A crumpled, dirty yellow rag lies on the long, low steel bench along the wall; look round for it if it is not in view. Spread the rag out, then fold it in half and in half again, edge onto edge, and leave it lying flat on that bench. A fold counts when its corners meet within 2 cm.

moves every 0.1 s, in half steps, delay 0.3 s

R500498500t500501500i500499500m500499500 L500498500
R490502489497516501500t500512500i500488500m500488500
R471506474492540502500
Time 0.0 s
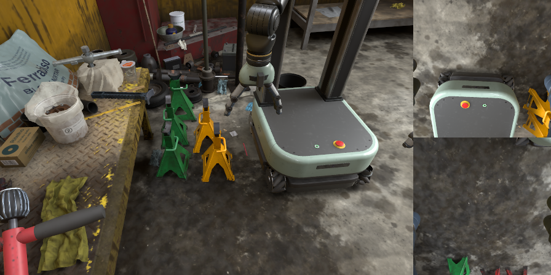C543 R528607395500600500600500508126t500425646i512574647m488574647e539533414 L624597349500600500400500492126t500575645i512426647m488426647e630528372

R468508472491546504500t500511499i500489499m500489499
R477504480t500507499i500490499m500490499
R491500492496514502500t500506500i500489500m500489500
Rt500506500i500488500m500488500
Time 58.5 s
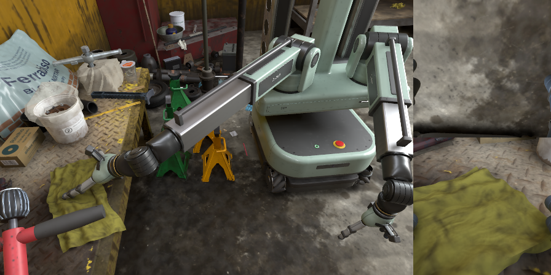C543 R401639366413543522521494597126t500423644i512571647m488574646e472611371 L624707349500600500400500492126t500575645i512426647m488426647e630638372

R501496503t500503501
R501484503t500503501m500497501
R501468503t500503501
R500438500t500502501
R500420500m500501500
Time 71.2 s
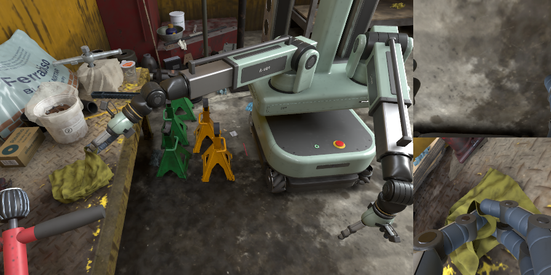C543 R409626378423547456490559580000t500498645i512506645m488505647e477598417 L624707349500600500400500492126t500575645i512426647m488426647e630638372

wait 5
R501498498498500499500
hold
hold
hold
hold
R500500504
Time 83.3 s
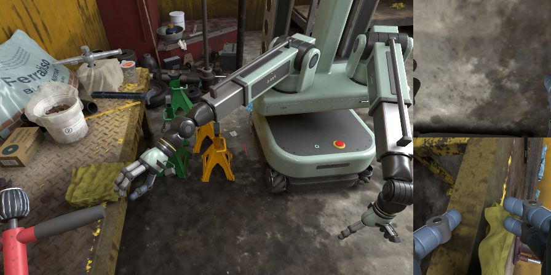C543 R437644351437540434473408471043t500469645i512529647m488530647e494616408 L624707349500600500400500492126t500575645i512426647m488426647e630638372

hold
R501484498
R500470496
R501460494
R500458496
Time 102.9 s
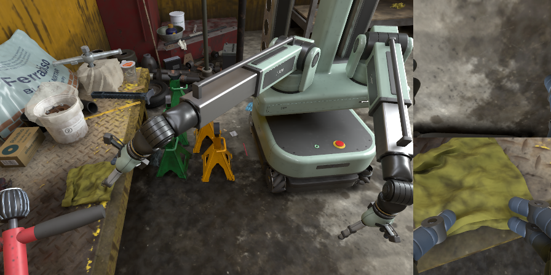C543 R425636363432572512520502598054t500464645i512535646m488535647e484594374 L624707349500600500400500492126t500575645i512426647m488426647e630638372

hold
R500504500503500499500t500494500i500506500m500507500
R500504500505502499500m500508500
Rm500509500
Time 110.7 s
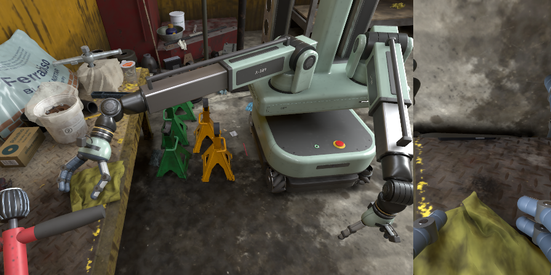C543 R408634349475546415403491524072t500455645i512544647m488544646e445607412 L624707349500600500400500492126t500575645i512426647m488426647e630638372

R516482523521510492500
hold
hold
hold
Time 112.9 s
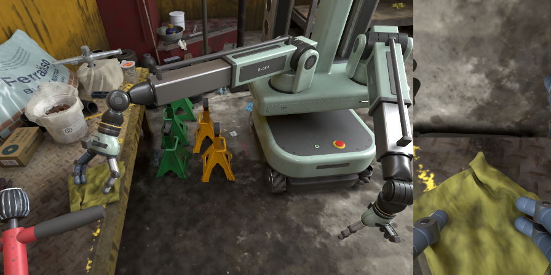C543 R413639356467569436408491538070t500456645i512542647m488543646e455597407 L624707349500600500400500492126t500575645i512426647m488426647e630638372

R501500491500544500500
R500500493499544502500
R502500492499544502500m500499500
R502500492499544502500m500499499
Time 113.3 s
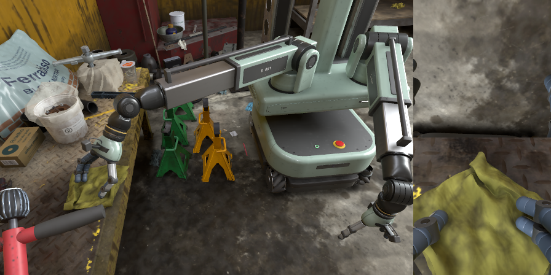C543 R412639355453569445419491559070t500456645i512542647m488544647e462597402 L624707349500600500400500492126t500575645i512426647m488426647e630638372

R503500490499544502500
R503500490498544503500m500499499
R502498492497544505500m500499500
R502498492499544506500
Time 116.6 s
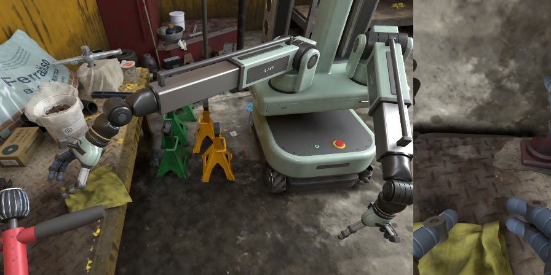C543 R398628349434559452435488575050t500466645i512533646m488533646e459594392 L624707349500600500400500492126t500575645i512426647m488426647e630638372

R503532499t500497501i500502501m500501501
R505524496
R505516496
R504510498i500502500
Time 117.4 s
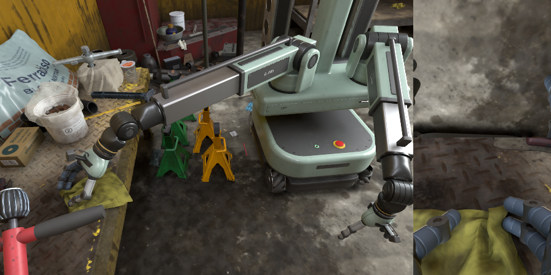C543 R399638348432559456439488578044t500469646i512530647m488530647e461602390 L624707349500600500400500492126t500575645i512426647m488426647e630638372

R494500506t500479499m500521499
R494500506497500498500t500482499m500519499
R497500505t500488498m500505499
R496500507t500493499m500498500
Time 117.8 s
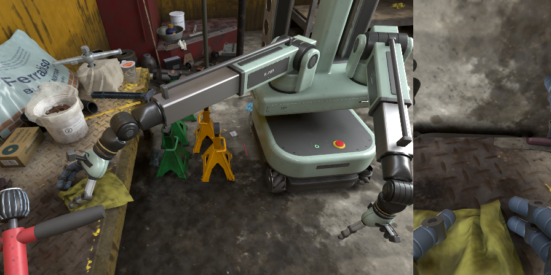C543 R399639349432558456439488578062t500460646i512538647m488539647e461603390 L624707349500600500400500492126t500575645i512426647m488426647e630638372

R496500507499498497500t500497500m500495501
R496498507t500500501
R496498507t500503501m500498500
R494498506498500499500t500508501i500497500m500498500
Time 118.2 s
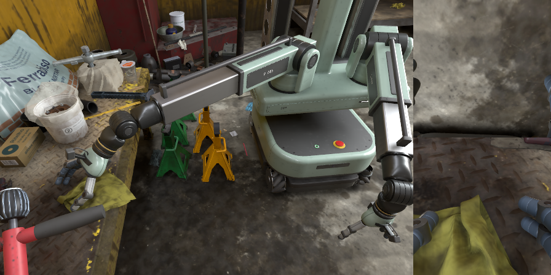C543 R398639350433558455439490578084t500445644i512545647m488548646e460603392 L624707349500600500400500492126t500575645i512426647m488426647e630638372

R494500506t500514501i500493500m500494500
R495500504t500518499i500489499m500491499
R498500503t500502500i500503500m500502500
Rm500504500
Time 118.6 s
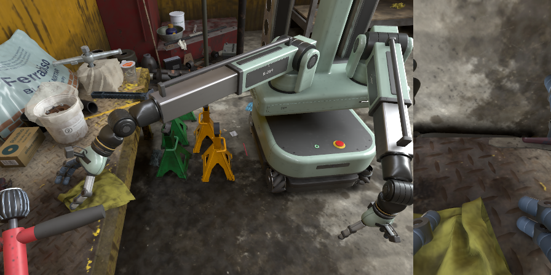C543 R397639351434559454438491578078t500449645i512544647m488544646e458602393 L624707349500600500400500492126t500575645i512426647m488426647e630638372

Rm500506500
hold
Rm500505501
hold
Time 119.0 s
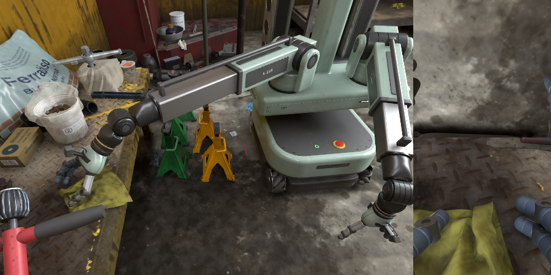C543 R397639351434559454438492578070t500456645i512543647m488543646e458603394 L624707349500600500400500492126t500575645i512426647m488426647e630638372

R500490500t500505500i500495500m500495501
R500476500m500489500
R504462493t500505500i500495500
R513452482t500505500i500495500m500495500
R524460467503494502500t500505500i500495500m500497500
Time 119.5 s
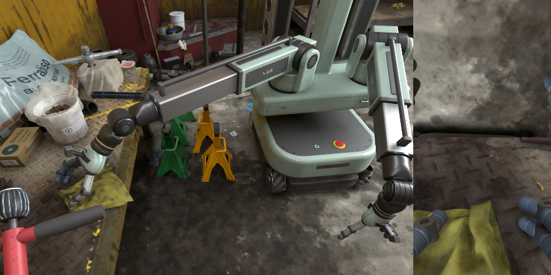C543 R397638351434559454438492578071t500456646i512543647m488545647e458602394 L624707349500600500400500492126t500575645i512426647m488426647e630638372

R532474454511482509500t500502500i500498500m500497500
R530496457515478511500t500510499i500493499m500491499
R519518472t500504499i500497499m500497499
R510530487t500500501i500499500m500502500
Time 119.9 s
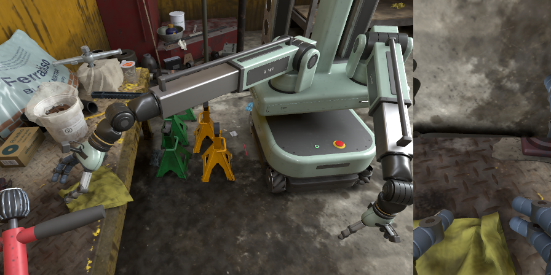C543 R399632348434559453437491577058t500462646i512538647m488537647e459597392 L624707349500600500400500492126t500575645i512426647m488426647e630638372

R505532496t500496500
R503526499
R502516501t500499500m500501500
R500510500
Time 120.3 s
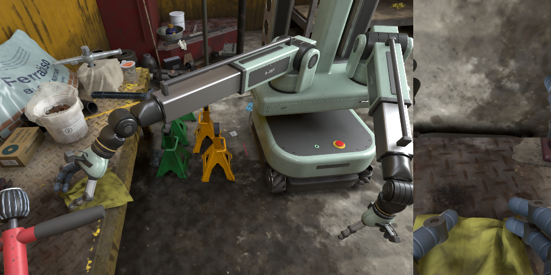C543 R402635343436559451431484571051t500465645i512535646m488533646e461599388 L624707349500600500400500492126t500575645i512426647m488426647e630638372

hold
hold
hold
R499500502498500499500t500487500i500512500m500513500
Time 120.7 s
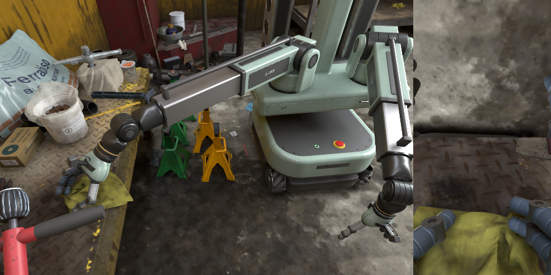C543 R402638343436559451431484571055t500464645i512535647m488535647e461602388 L624707349500600500400500492126t500575645i512426647m488426647e630638372

R497500505t500475499i500521500m500526499
R496500507497502498500t500471498m500528498
R497502505496502495500t500475497m500516499
R497504505496502495500t500483497m500501500
R496504507498502496500t500491498m500495501
R496502507497502498500t500498499
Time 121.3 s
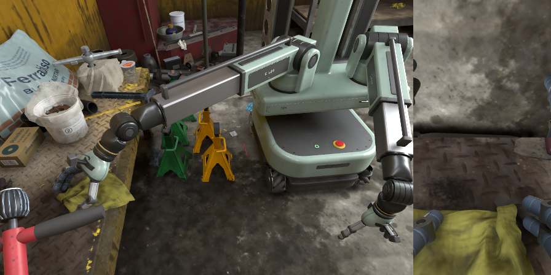C543 R401638344436559450431485571091t500446645i512552647m488556647e461602389 L624707349500600500400500492126t500575645i512426647m488426647e630638372

R496502507t500502500
R494502506497502498500t500505501
R493500508t500507502m500499500
R493500508t500508502
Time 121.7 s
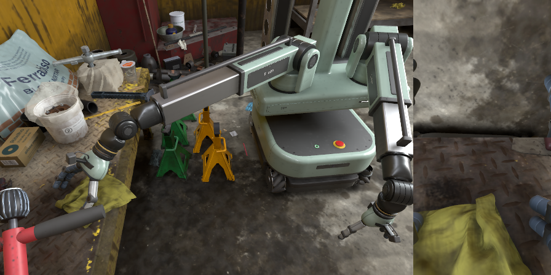C543 R401638345437559449432489572109t500430643i512556647m488558647e460602390 L624707349500600500400500492126t500575645i512426647m488426647e630638372

R496498507t500509502
R496498507498502499500t500508502
R496500507t500507501
R494500506t500506501
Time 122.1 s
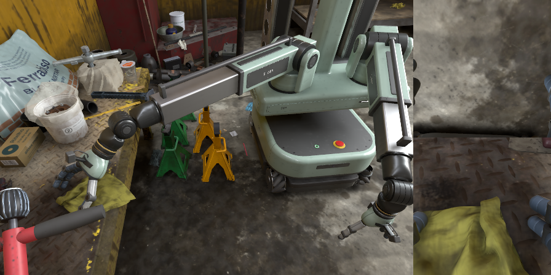C543 R400639346437559449432491573103t500436644i512556647m488556647e459603392 L624707349500600500400500492126t500575645i512426647m488426647e630638372

R495498504
R498498503
hold
Rt500501500
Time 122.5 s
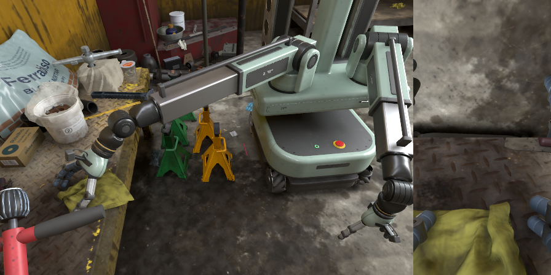C543 R399639347437559449433492574096t500443645i512556647m488556647e458603393 L624707349500600500400500492126t500575645i512426647m488426647e630638372

hold
Rt500499500
R500498500
R503484499t500510500i500488500m500488500
R507458500t500511500
R527436502512492512500i500488500m500488500
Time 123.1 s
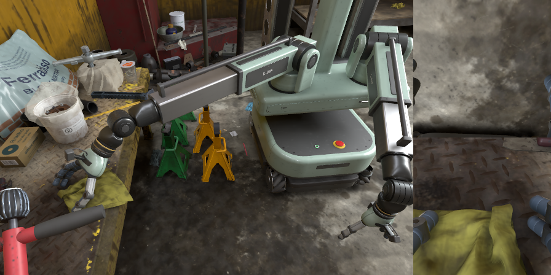C543 R399639348437559449433492574094t500445646i512556647m488556647e458603393 L624707349500600500400500492126t500575645i512426647m488426647e630638372

R555430505532476533500t500505500i500488500m500488500
R588440508551460551500t500503500i500488500m500488500
R617456510564450565500t500504500i500488500m500488500
R636470510570446571500t500506500i500495500m500495500
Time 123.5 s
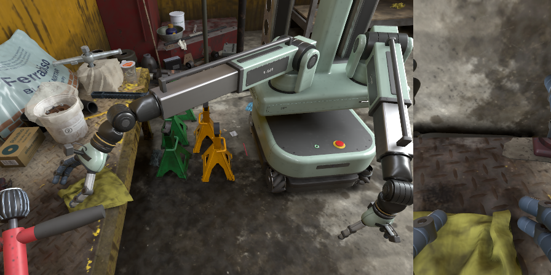C543 R401632348436558449431487572072t500455646i512544647m488544647e459599393 L624707349500600500400500492126t500575645i512426647m488426647e630638372

R646486509571444572500t500511500i500495500m500495500
R643500505573444573500t500503500
R633510502572444575500t500510498i500489498m500489498
R611530500564450565500t500504499i500497499m500497499
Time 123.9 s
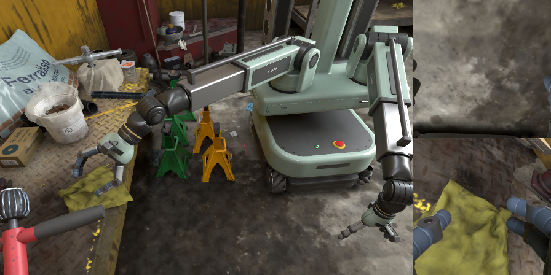C543 R420625349430552450429441538056t500460646i512533647m488533647e479595395 L624707349500600500400500492126t500575645i512426647m488426647e630638372

R581560501548462549500t500514497i500492498m500492498
R550582501531476530500t500501501i500504501m500504501
R525588501516486516500
R507576500508492507500
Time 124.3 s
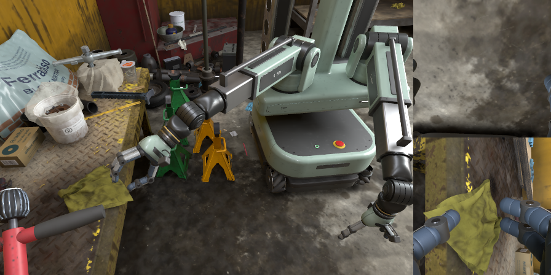C543 R441628350427543447456411489040t500469645i512526646m488526646e502601399 L624707349500600500400500492126t500575645i512426647m488426647e630638372

R495562497
R492544498502500501500t500499500
R494526499
hold
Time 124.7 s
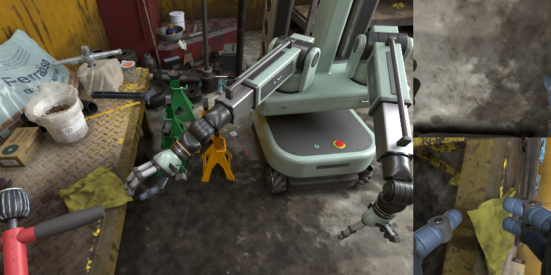C543 R445642350427541445467409476042t500470646i512529646m488529647e507613401 L624707349500600500400500492126t500575645i512426647m488426647e630638372

hold
hold
hold
R487494499
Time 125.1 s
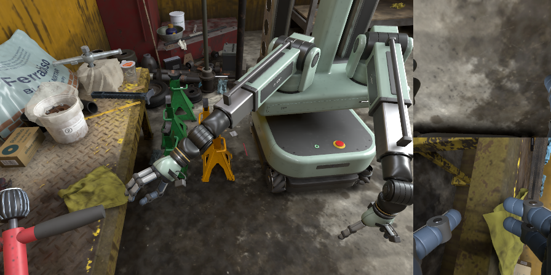C543 R444647349427541446467409476043t500469646i512529647m488530647e506618401 L624707349500600500400500492126t500575645i512426647m488426647e630638372

R470490499
R466480499
R473472498
R485464498
R493462500
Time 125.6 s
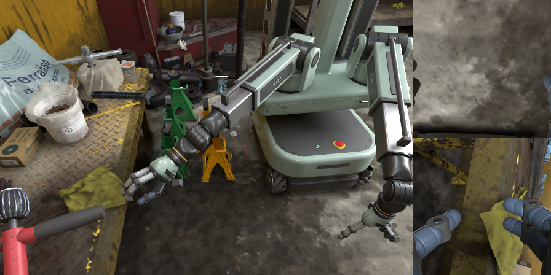C543 R441646349427541446467409476043t500469646i512529647m488530647e504618400 L624707349500600500400500492126t500575645i512426647m488426647e630638372

R497464501
R500468500
R500478500
hold
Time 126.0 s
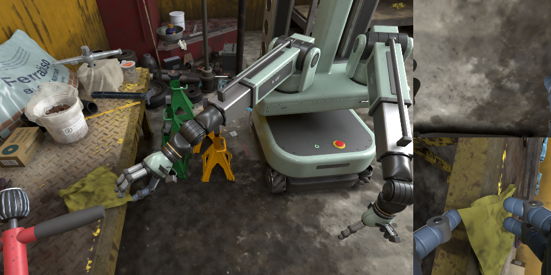C543 R439641349427541446467409476043t500469646i512530647m488530647e501614400 L624707349500600500400500492126t500575645i512426647m488426647e630638372

hold
hold
R502506501
R502514501
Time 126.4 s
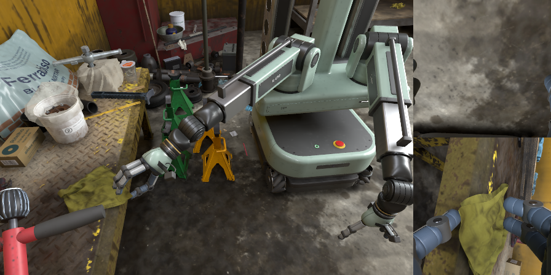C543 R439638349427541446467409476043t500469646i512530647m488530647e501611400 L624707349500600500400500492126t500575645i512426647m488426647e630638372

R501520498
R499522497
R495514497
R491504495
R490488497
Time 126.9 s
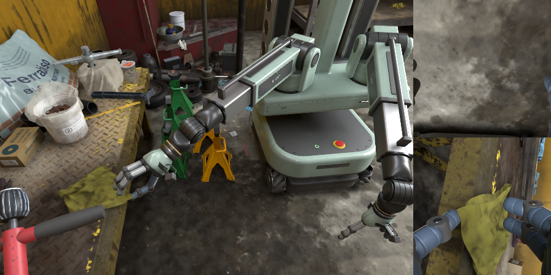C543 R439640349427541446467409476043t500469646i512530647m488530647e501612400 L624707349500600500400500492126t500575645i512426647m488426647e630638372

R495476497
R498470499
R500470500
R502480501
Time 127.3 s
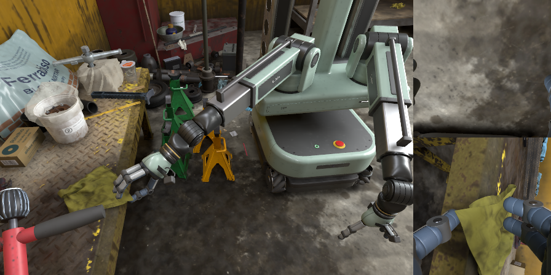C543 R437641348427541446467409476043t500469646i512530647m488530647e500614399 L624707349500600500400500492126t500575645i512426647m488426647e630638372

hold
hold
hold
hold
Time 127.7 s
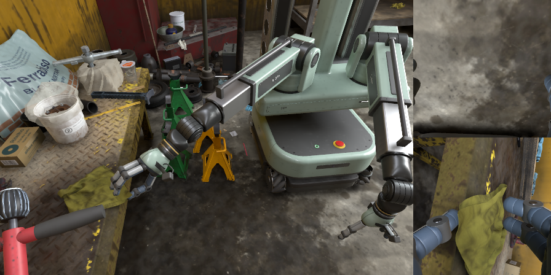C543 R437637348427541446467409476043t500469646i512530647m488530647e500610399 L624707349500600500400500492126t500575645i512426647m488426647e630638372

hold
Rt500505500i500495500m500495500
R502500501
R503502502t500505500i500495500m500495500
R503504502t500505500i500495500m500495500
R503504502t500505500i500495500m500495500
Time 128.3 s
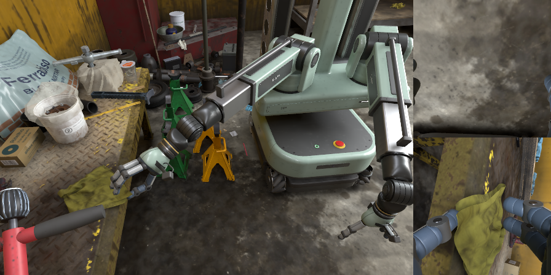C543 R437637348427541446467409476042t500470646i512529647m488529647e500610399 L624707349500600500400500492126t500575645i512426647m488426647e630638372

R503502502t500505500i500495500m500495500
R503502502t500505500i500495500m500495500
R503502502t500505500i500495500m500495500
R503504502t500505500i500495500m500495500
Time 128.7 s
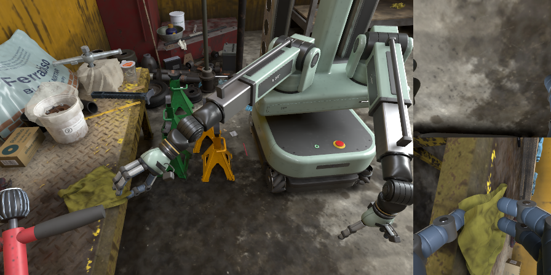C543 R438638349427541446467409476029t500477646i512523647m488523647e500611399 L624707349500600500400500492126t500575645i512426647m488426647e630638372

R503504502t500505500i500495500m500495500
R503504502t500505500i500495500m500495500
R503504502t500505500i500495500m500495500
R503504502t500505500i500495500m500495500
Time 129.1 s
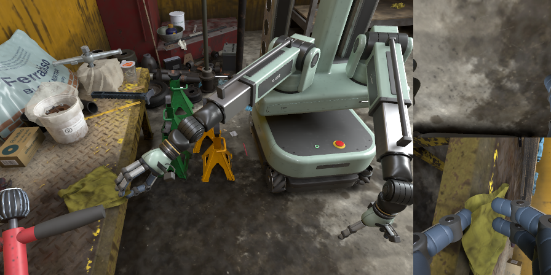C543 R438639349427541446467409476017t500483646i512517647m488517647e501611400 L624707349500600500400500492126t500575645i512426647m488426647e630638372

R503506502t500505500i500495500m500495500
R503506502t500505500i500495500m500495500
Rt500505500i500495500m500495500
R502502501t500505500i500495500m500495500
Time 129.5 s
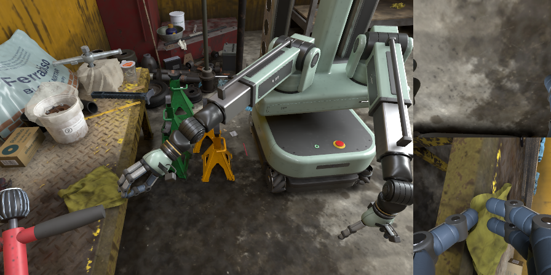C543 R439640349427541446467409476006t500488646i512511647m488512647e501612400 L624707349500600500400500492126t500575645i512426647m488426647e630638372

R502498501t500505500i500495500m500495500
R500490500t500505500i500494500m500494500
R498482499t500505497i500496498m500495498
R497474498t500515493i500489495m500488495
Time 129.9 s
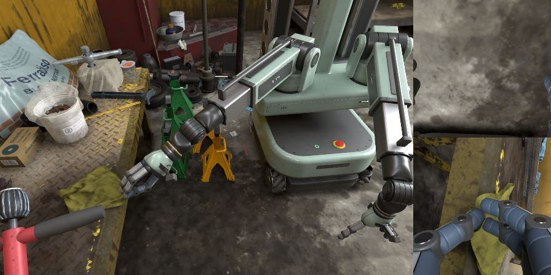C543 R439641350427541446467409476000t500494646i512506647m488507647e502613400 L624707349500600500400500492126t500575645i512426647m488426647e630638372

R496472500t500523487i500483491m500482490
R496478500t500524486i500482491m500481490
hold
Rt500520488i500488493
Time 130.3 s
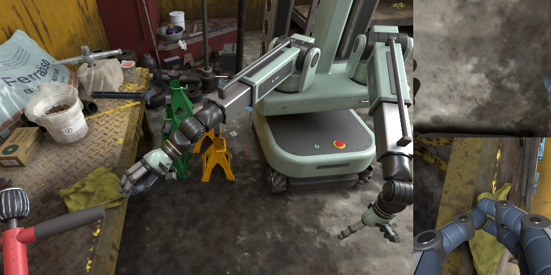C543 R439639350427541446467409476000t500495646i512503647m488505648e501612400 L624707349500600500400500492126t500575645i512426647m488426647e630638372

hold
hold
R500486500
R499472502
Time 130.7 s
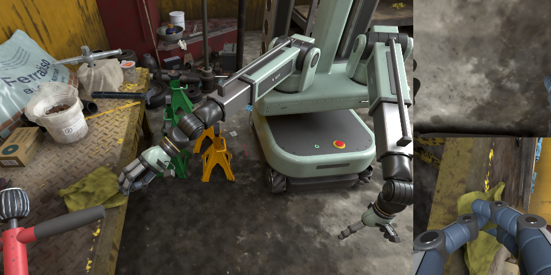C543 R438636350427541446467409476000t500499645i512498645m488505647e501610400 L624707349500600500400500492126t500575645i512426647m488426647e630638372

R499456502
R496446502
R493450500
R488460497
R481474489
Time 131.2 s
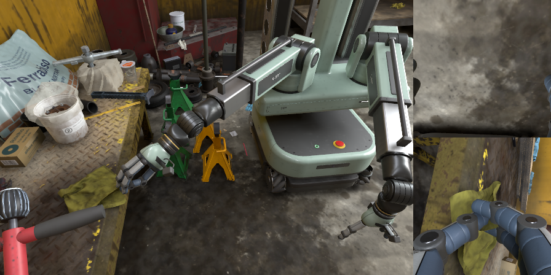C543 R438633350427541446467409476000t500499645i512498645m488505647e501607400 L624707349500600500400500492126t500575645i512426647m488426647e630638372

R476488481
R486510480
R499530486
R511544493
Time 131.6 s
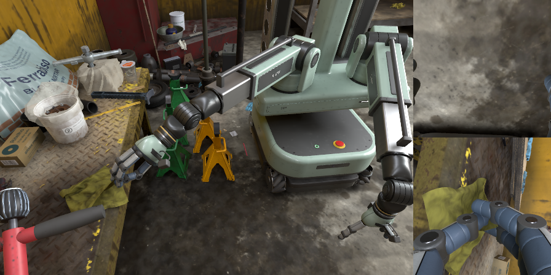C543 R436626349427541446467409476000t500499645i512498645m488505647e499601400 L624707349500600500400500492126t500575645i512426647m488426647e630638372

R515550497
R515546502
R512538503
R510528503
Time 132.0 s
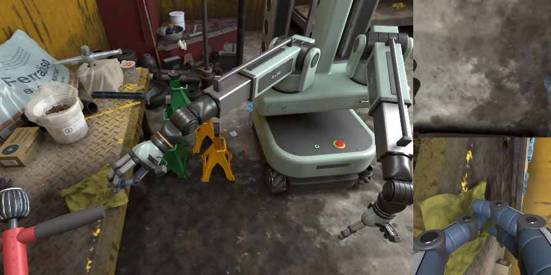C543 R435630347427541446467409476000t500499645i512498645m488505647e498604397 L624707349500600500400500492126t500575645i512426647m488426647e630638372

R508522502
hold
R502506501
hold
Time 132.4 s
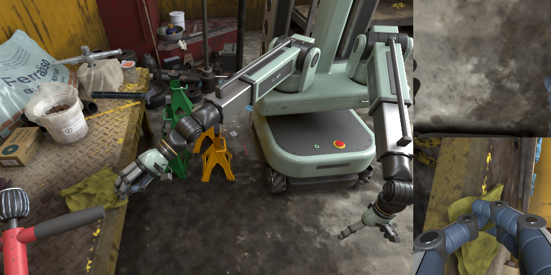C543 R437637347427541446467409476000t500499645i512498645m488505647e499610398 L624707349500600500400500492126t500575645i512426647m488426647e630638372

hold
hold
R502506504
R503512506
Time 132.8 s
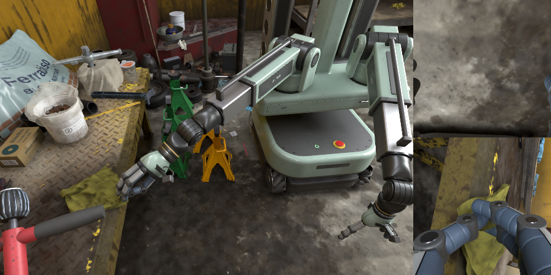C543 R437639347427541446467409476000t500499645i512498645m488505647e500612398 L624707349500600500400500492126t500575645i512426647m488426647e630638372

R502516508
R500514507
R500512504
R501508503
